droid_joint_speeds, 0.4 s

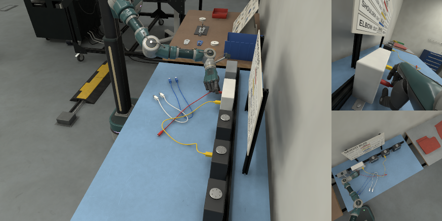R joints 49 32 -49 55 -8 -82 119, 685 -445 36, 37 -34 -87, -5 -94 34, 13, tips 17 27 106, 17 67 108, 7 43 74, -10 41 65, -22 39 59. Torso joints 706. Base. Camera 717 -1608 845, -21 75 -63, 97 24 -3

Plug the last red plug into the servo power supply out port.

[0.02, 0.12, -0.02, 0.34, 0.09, -0.25, -0.07, 0.86, 0.000, 0.000, 0.000, 0.000, 0.000, 0.000, 0.000, 0.000, 0.000, 0.000, 0.000, 0.000, 0.000, 0.000, 0.000, 0.001, 0.000, 0.000, 0.000]
